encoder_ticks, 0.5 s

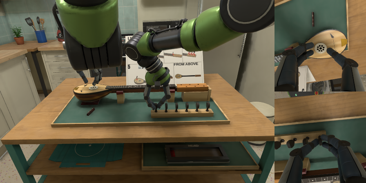R joints -45 36 41 -26 -103 -45, 486 128 943, 0 4 -100, -2 100 4, 3, tips 0 -10 145, 12 10 147, -12 11 146. L joints 14 20 77 -33 -74 -122, 599 411 1005, 0 0 -100, 35 94 0, 34, tips 0 26 145, 12 -25 146, -12 -25 147. Torso joints 829. Base. Camera -102 162 1289, 90 6 -44, 4 -100 -5
1531,2455,2509,1747,875,1532,3,0,-10,145,12,10,147,-12,11,146,2207,2271,2922,1668,1209,664,34,0,26,145,12,-25,146,-12,-25,147,829,0,0,2048

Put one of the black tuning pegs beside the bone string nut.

1532,2437,2579,1741,829,1507,0,0,-4,143,12,4,145,-12,6,145,2207,2271,2921,1668,1209,664,34,0,26,145,12,-25,146,-12,-25,147,829,0,0,2048
